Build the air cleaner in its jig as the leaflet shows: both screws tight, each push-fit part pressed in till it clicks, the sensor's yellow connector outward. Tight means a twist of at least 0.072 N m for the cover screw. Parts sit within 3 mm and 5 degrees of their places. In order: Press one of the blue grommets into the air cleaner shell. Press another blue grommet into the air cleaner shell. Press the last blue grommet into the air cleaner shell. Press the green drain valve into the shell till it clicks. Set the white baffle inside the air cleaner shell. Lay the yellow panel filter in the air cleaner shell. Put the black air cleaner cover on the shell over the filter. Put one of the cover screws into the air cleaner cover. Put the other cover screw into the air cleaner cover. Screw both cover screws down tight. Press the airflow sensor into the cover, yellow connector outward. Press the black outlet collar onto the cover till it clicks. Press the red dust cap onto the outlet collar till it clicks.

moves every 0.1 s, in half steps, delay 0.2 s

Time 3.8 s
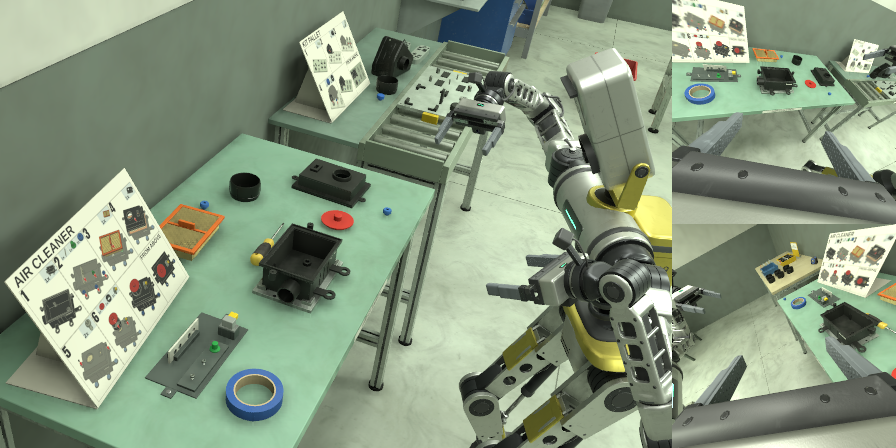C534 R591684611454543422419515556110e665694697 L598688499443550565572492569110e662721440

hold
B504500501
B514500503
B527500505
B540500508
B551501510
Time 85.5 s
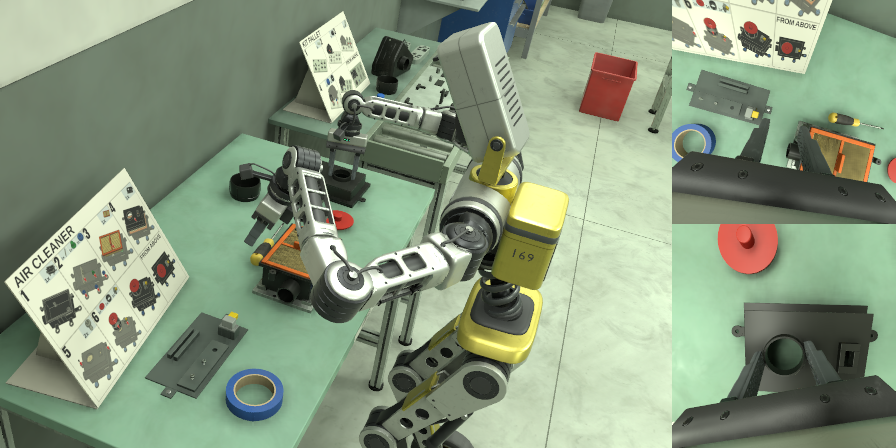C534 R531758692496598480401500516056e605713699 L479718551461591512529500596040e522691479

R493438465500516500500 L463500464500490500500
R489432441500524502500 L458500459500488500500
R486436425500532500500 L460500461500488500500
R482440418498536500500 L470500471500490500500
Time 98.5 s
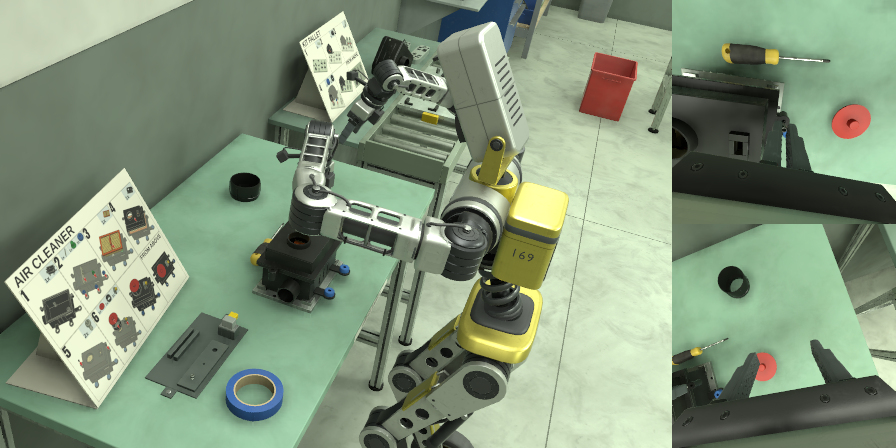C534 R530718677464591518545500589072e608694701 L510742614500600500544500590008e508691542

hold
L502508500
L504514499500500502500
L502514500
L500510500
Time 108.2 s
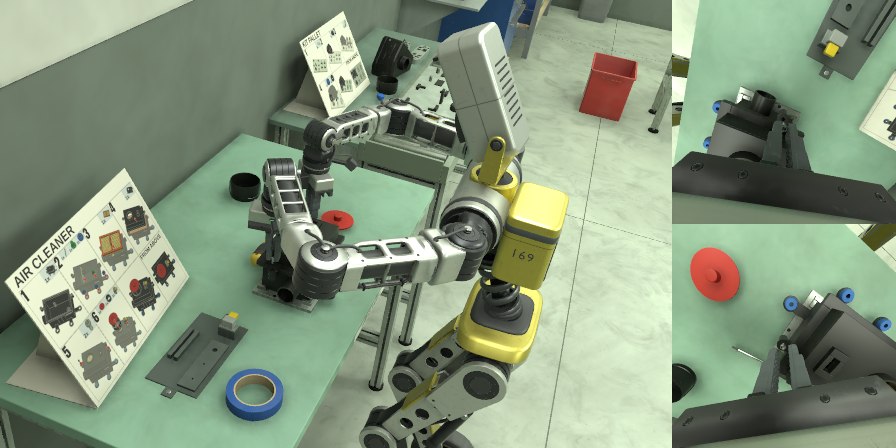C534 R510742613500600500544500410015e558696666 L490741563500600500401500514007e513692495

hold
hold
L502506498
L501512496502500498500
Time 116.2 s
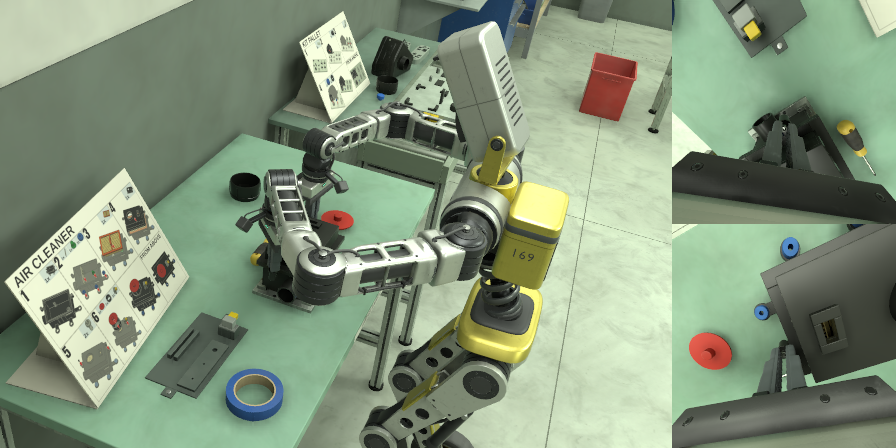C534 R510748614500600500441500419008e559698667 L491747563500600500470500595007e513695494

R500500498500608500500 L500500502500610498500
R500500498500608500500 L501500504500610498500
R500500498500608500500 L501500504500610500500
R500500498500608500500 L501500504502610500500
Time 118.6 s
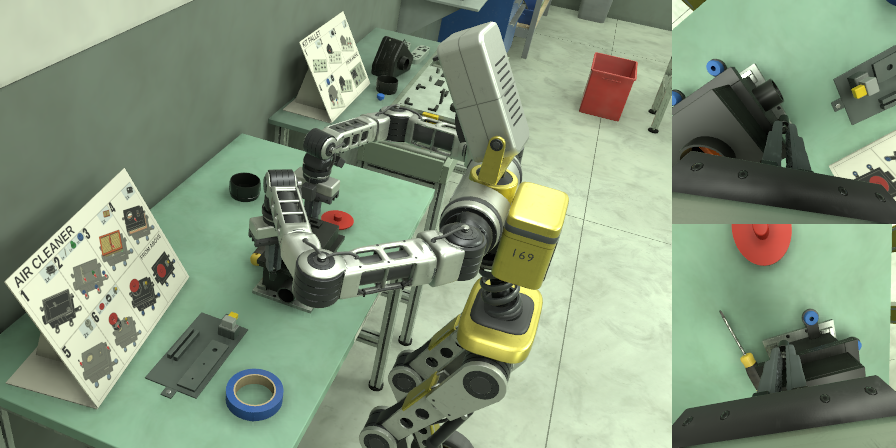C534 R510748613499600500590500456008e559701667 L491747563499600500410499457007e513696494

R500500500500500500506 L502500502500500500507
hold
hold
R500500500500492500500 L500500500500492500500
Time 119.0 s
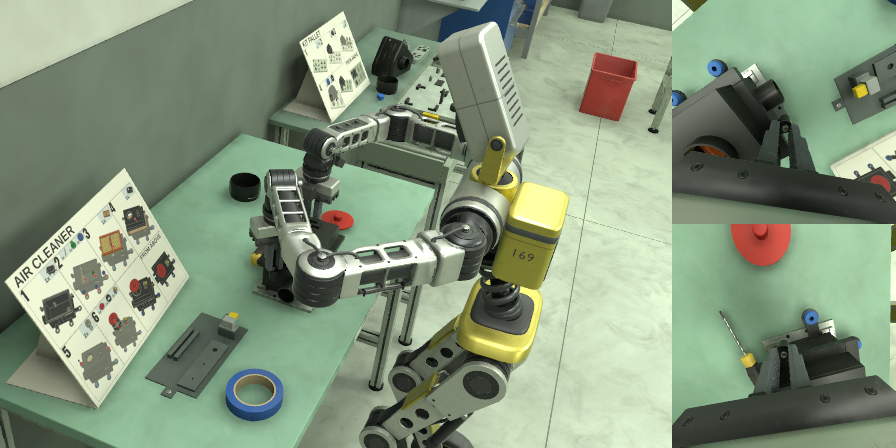C534 R510748613499600500590500456014e559701667 L491747563499600500410499457014e513696494

R500500500500452500500 L500500500500454500500e502494498
R500500500500412500500 L500500500500412500500
R500500500500392500500 L500500500500392500500
R500500500500388500500 L498500500502390500500
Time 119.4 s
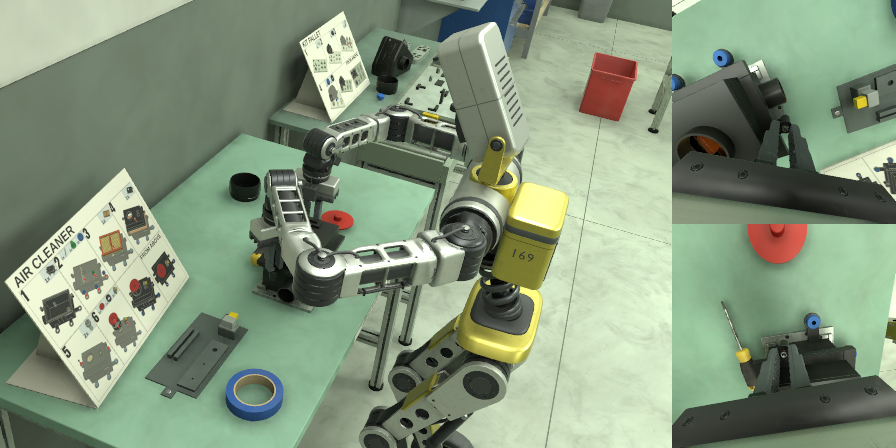C534 R510748613500600500598500479014e559700667 L491747563499600500422499437014e513696494

R500500500500388500500 L498500500502388500500
R500500500500388502500 L500500498500388500500e502492498
R500500500500388502500 L502500500500388500500
R500500500500390500500 L500500500500388500500
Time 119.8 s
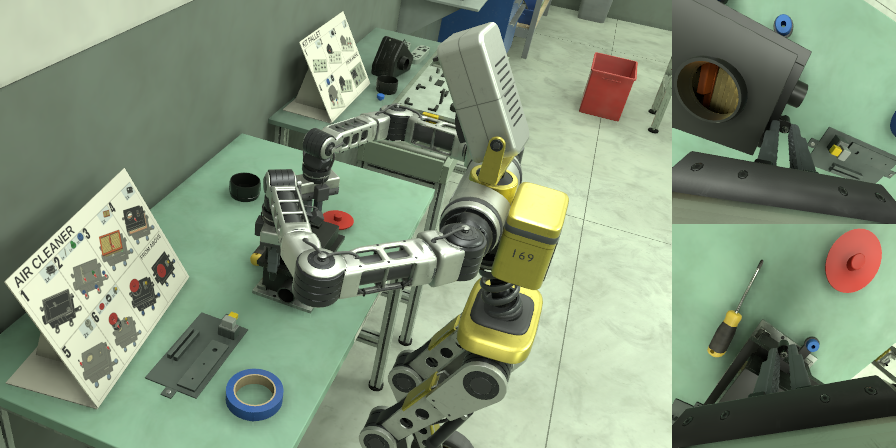C534 R510748613500600500582500558014e559700667 L491747563500600500494500400014e513696494

R498500500500390500500 L500502500500388500500
R498500500500388500500 L500500500500388500500
R500500500500388500500 L500500500500388502500
R502500500500388500500 L500500500500388502500
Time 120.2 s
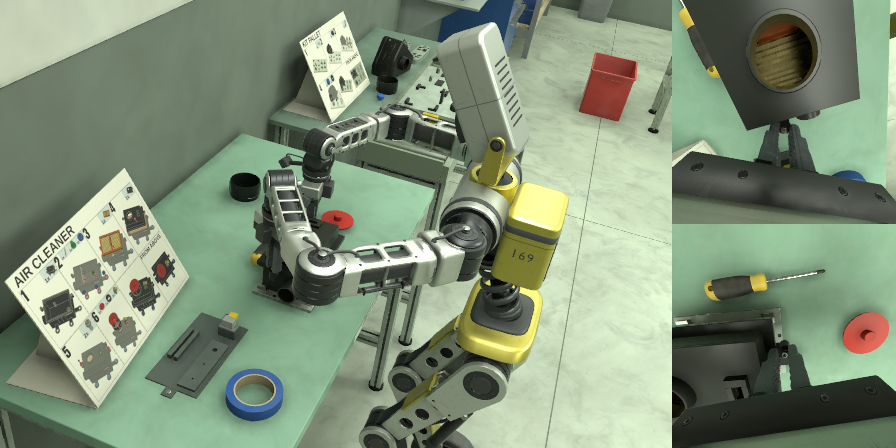C534 R510748613500600500512500599014e559699667 L491747563500600500570500429014e513695494

R500500500500388500500 L500500500502390500500
R500500500500388500500 L500500500502390500500e502492498
R500500500500388500500 L500500500500388500500
R500500500498388500500 L500500500500388500500
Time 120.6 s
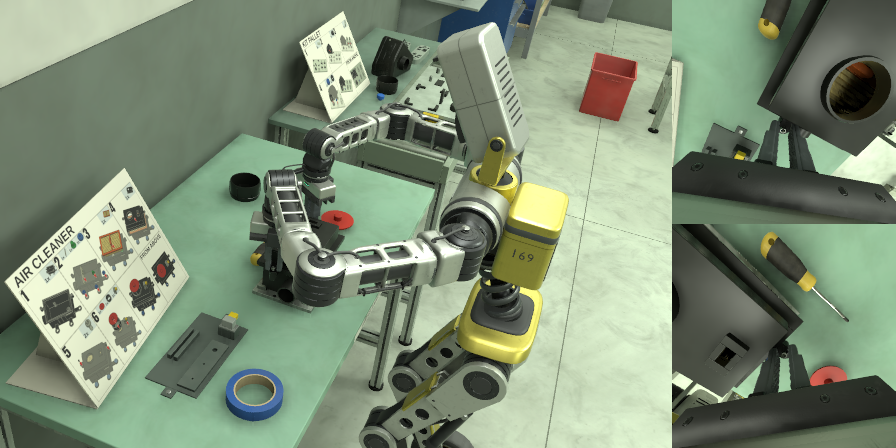C534 R510748613500600500434500575014e559699667 L491747563500600500600500504014e513696494

R500502500498388500500 L500502500500388500500
R500502500500388500500 L500500500500388500500
R500500500500388500500 L500500500500388500500
R500500500500388500500 L500500500500388500500
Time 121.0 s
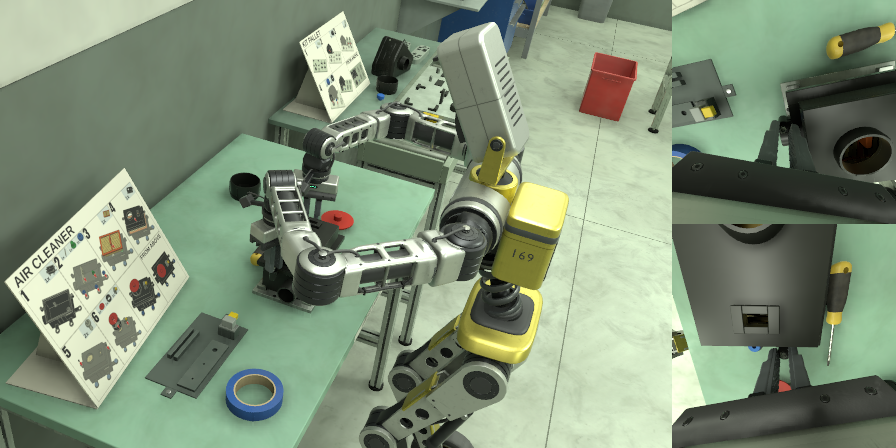C534 R510748613500600500400500501014e559698667 L491747563500600500563500577014e513695494

R500500500500390500500 L500500500500388502500e500496500
R500500500500390500500 L500500500500388502500
R500500500500388500500 L500502500500390500500
R500502500500388500500 L500502500500390500500
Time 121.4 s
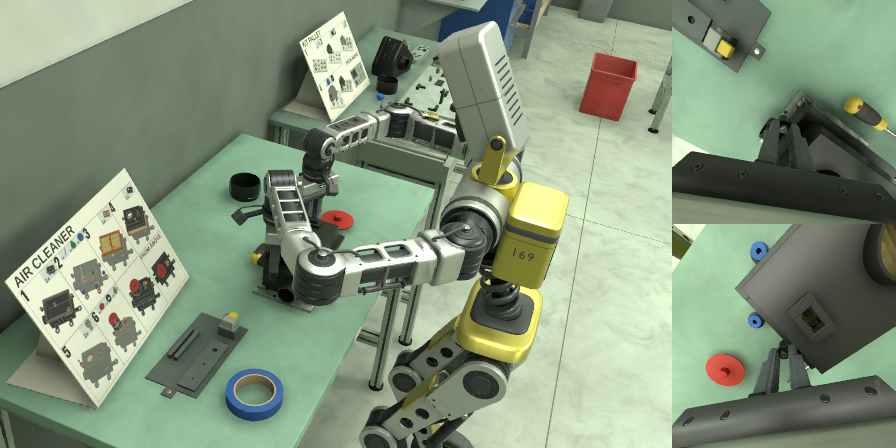C534 R510747613500600500432500427014e559698667 L491747563499600500485500599014e513695494

R500500500500388500500e500500502 L500500502500388500500e500494500
R500500500500388500500 L500500500500388500500
R500500500500388500500 L500498500500388500500
R500500500500396500500 L500500500502396500500
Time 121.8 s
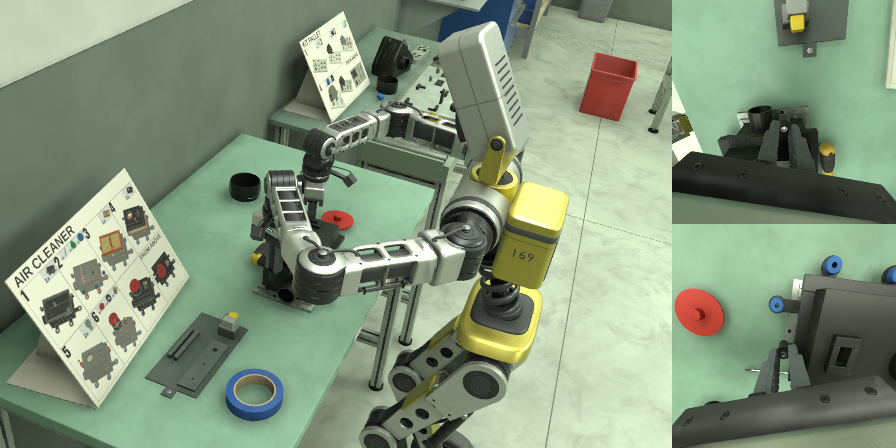C534 R510748613500600500509500400014e559697667 L491747563499600500417500555014e513695494

R500500500500434500500 L500500500500434500500
L500500500500476500500
hold
R500500500500500500486 L500500500500502500486
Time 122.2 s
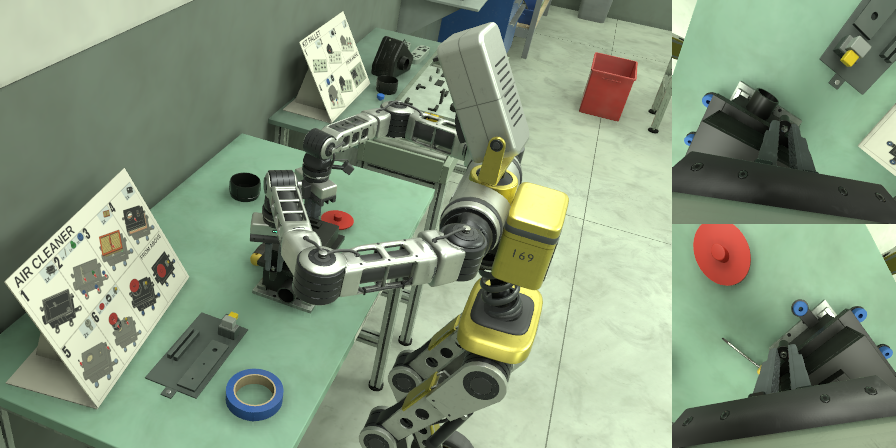C534 R510748613500600500564500423014e559697667 L491747563500600500400500498014e513695494

hold
hold
hold
R500500500500508500500 L500500500500508500500
R500500500500548500500 L500500500500546500500
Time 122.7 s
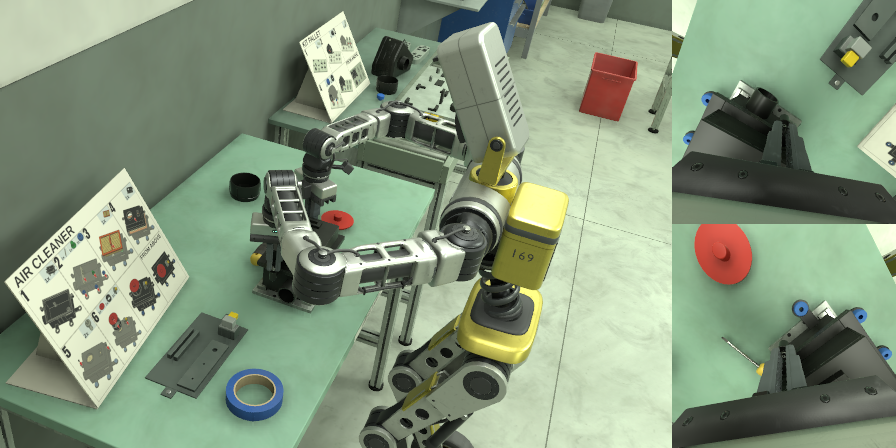C534 R510748613500600500564500423008e559697667 L491747563500600500400500498008e513695494

R500500500500588500500 L500500500500588500500
R500500500500608500500 L500500500500606500500e500498500
R500500500500612500500 L500500500500610500500
R500500500500612500500 L500500500500612500500
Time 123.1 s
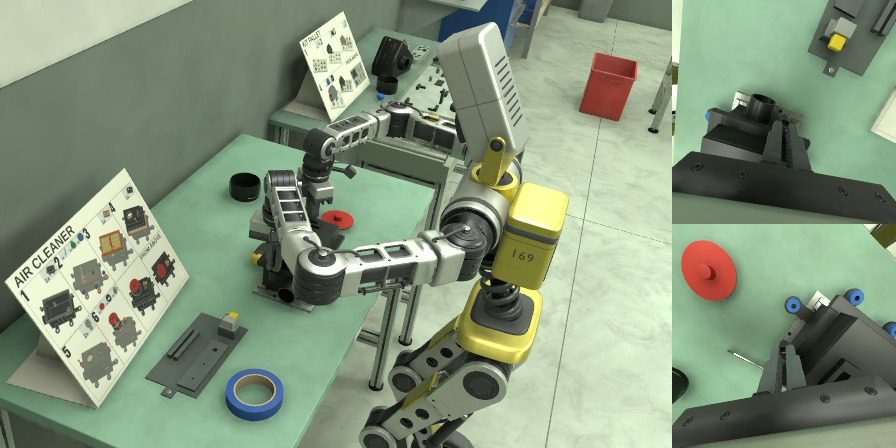C534 R510748613500600500535500406008e559698667 L491747563500600500405500531008e513695494

R500500500500610500500 L500500500498612500500
R500500500500610500500 L500500500498612500500
R500500500500612500500 L500500502500612500500e500494502
R500500500500612500500 L500500502500612498500
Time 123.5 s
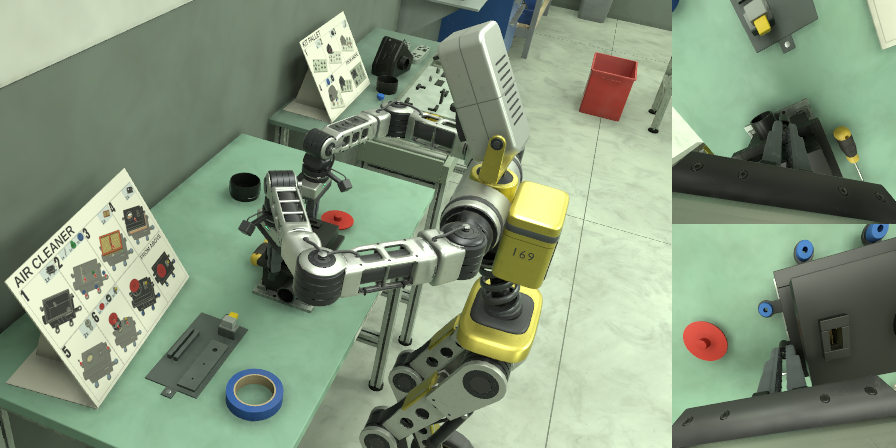C534 R510748613500600500454500411008e559697667 L491747563500600500459500591008e513695494

R500500500500612500500 L500500502500612498500
R500500500500612500500 L500500502500612500500
R500500500500612500500 L501500504502612500500
R500500500500612500500 L501500504502612500500
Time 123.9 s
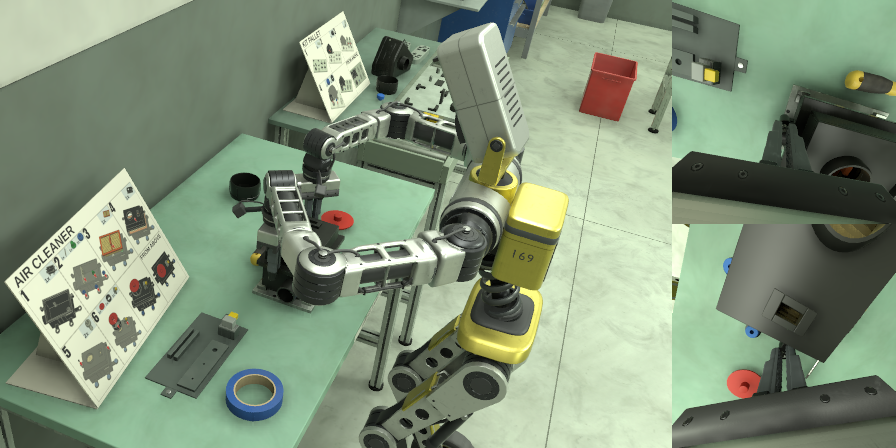C534 R510748613500600500403500474008e559698667 L491747562500600499541501591008e513695494

R500500500500612500500 L501500506502612500500
R500500500500612500500 L501500506500612500500e500494500
R500500500500612500500 L501500506500612498500
R500500500500612500500 L503500506502612498500
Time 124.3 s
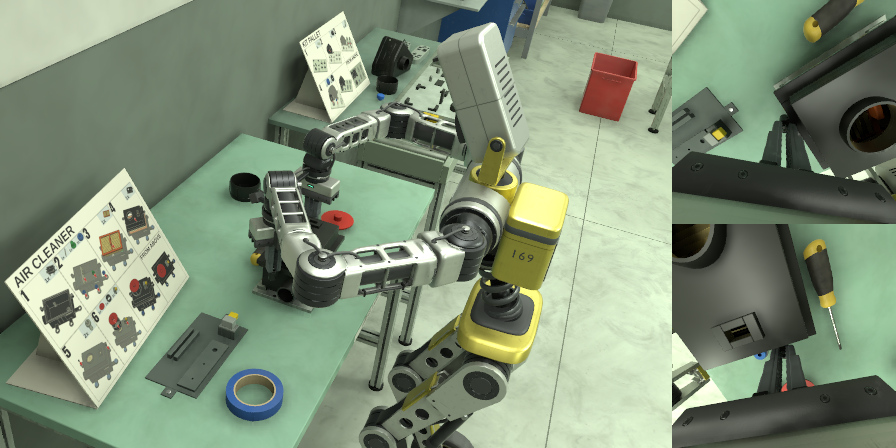C534 R510748613500600500416500555008e559699667 L491747562499600499595501531008e513696494

R500500500500612500500 L503500507502612498500
R500500500500612500500 L503500507502614498500
R500500500500612500500 L503500507502614498500
R500500500500612500500 L505498505502612498500
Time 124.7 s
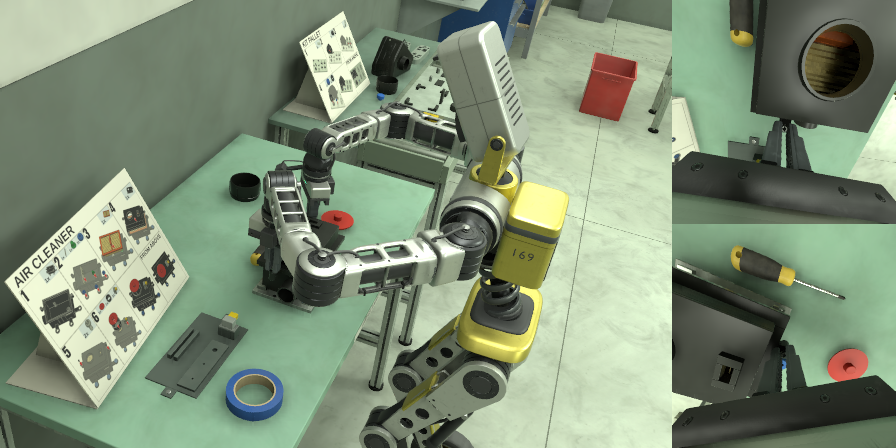C534 R510748614499600500485500599008e559699667 L491747562499600499587500451008e513695494

R500500500500612500500 L505498505502612498500e500496502
R500500500502612498500 L505500505500612498500
R500500500502612498500 L505500505500612498500
R500500500502614500500 L505498503500612498500
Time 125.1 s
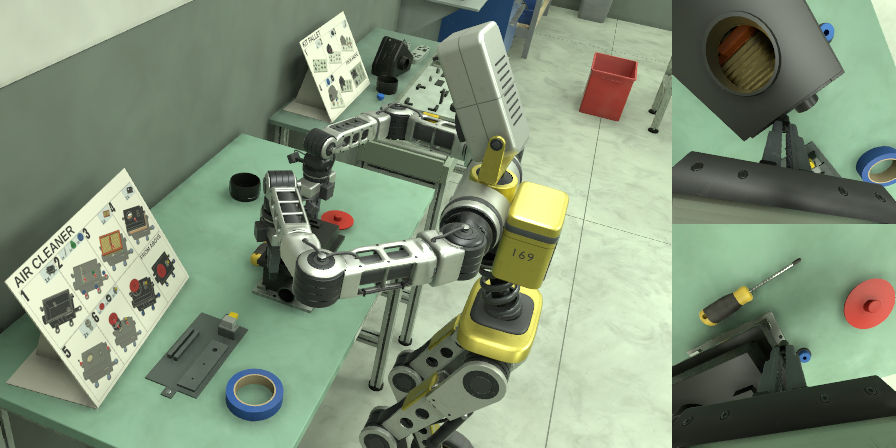C534 R510748613499600499563501578008e559699667 L491747562499600500521500402008e513696494

R500500500500614500500 L505498503500612498500
R500500500500612500500 L505498503500612498500
R500500500500604500500e500502500 L504498501500604498500e500494502
R500500500500566500500 L502498502500566498500
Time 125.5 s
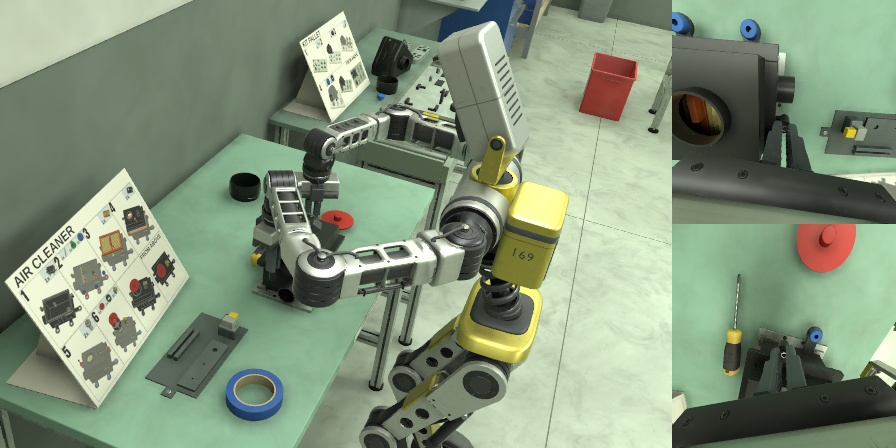C534 R510748613499600499600501505008e559700667 L491747563499600500442499419008e513696494

L502498502500524498500
hold
R500500500500500500500
R500500500500500500510 L502498500500500500510
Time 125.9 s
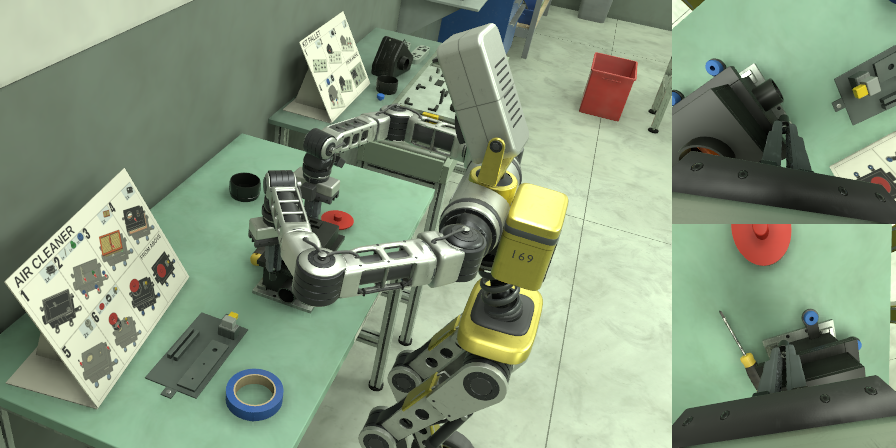C534 R510748613499600500590500456008e559700667 L491747563500600500410500457008e513696494

R500500500500500500506 L502498500500500500506
hold
hold
R500500500500492500500 L500502500500492500500
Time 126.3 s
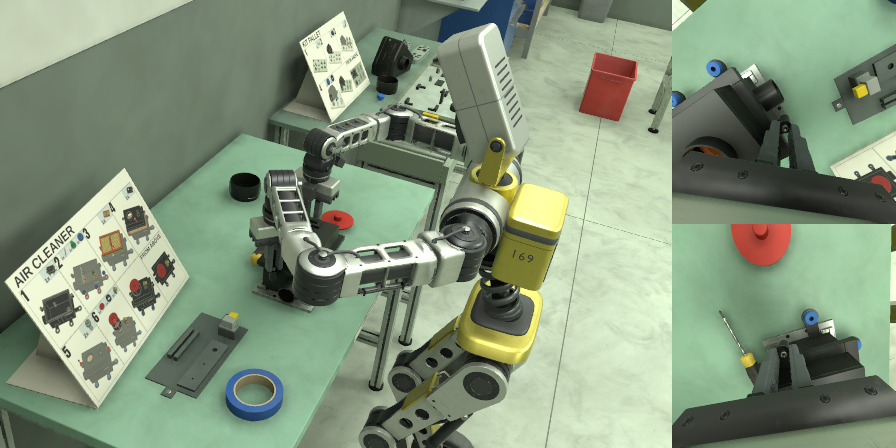C534 R510748613499600499590500456014e559700667 L491747563499600500410499457014e513695494

R500500500500454500500 L500502500500454500500
R500500500500412500500 L500500500500412500500
R500500500500392500500 L500500500502392500500
R500500500500388500500 L500500500502388500500
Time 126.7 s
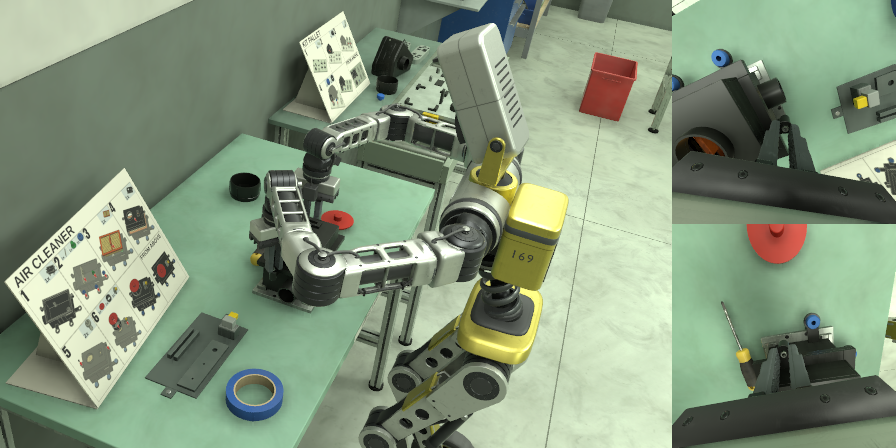C534 R510748613500600500598500478014e559700667 L491747563500600500422499437014e513696494

R500500500500388500500 L500500500500388500500
R500500500500388502500 L500500500500388500500e500494500
R500500500500388502500 L500500500500388500500
R500502500500388500500 L500498500500388500500
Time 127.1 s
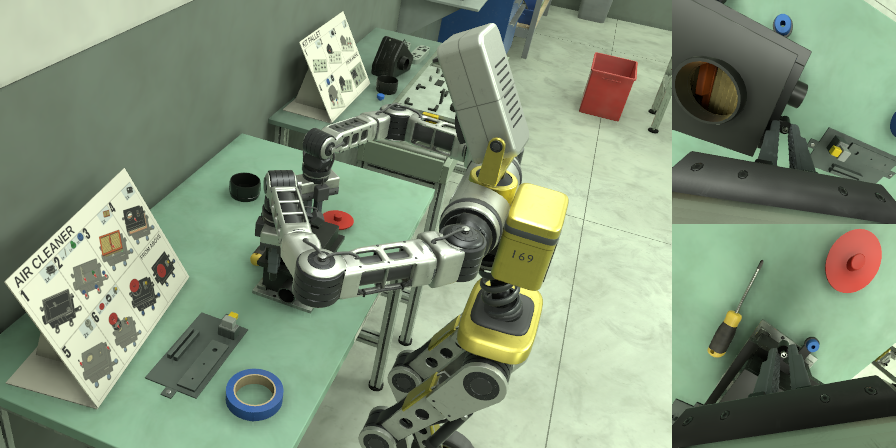C534 R510748613500600500582500558014e559699667 L491747563500600500494500400014e513696494

R500502500500390500500 L500500500500388500500
R500500500500390500500 L498500500500388502500
R500500500500388500500 L500500500500388502500
R498500500500388500500 L500500500502390500500e502496498
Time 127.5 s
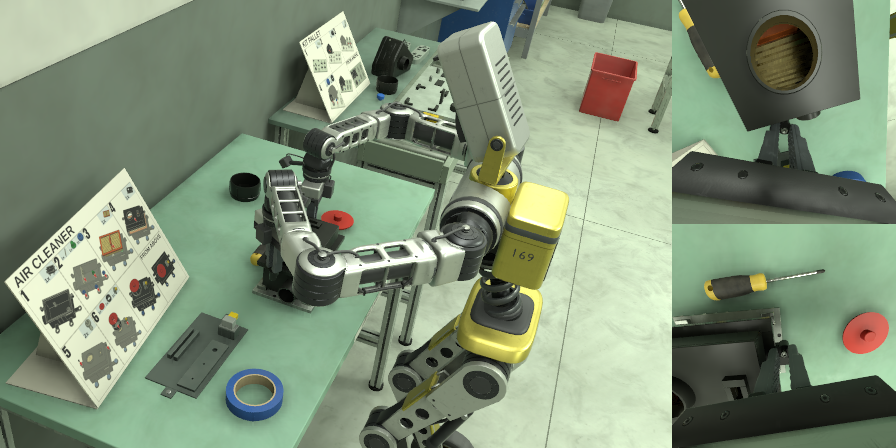C534 R510748613500600500512500599014e559699667 L491747563500600500570500429014e513696494

R500500500500388500500 L500500500502390500500
R500500500500388500500 L500500500500388500500
R500500500500388500500 L500500500500388500500
R500500500498388500500 L500500500500388500500
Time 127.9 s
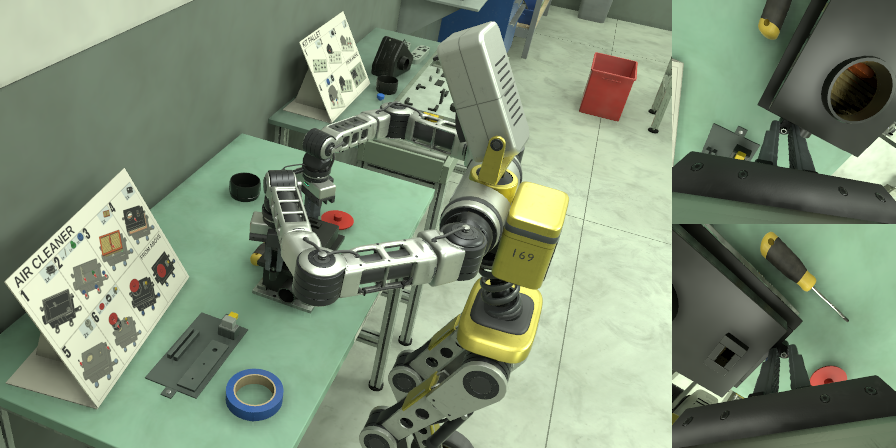C534 R510748613500600500434500575014e559698667 L491747563500600500600500504014e513695494

R500500498498388500500 L500500500500388500500e500496500
R500500500500388500500 L500500500500388500500
R500502500500388502500 L500500500500388502500
R500500500500388500500 L500502500500388500500
